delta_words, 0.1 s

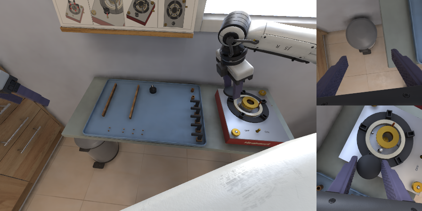R 286 391 382, 39 91 10, 22 1 -97, 51. L -447 377 316, 3 95 31, 99 0 -10, 93. Base. Head -20 52. Camera 521, 0 79 62, 100 0 0

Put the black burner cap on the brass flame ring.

R right 29 up 1 near 8 cw 8 tipright 1 close 5 L right 0 B500500500 E500500
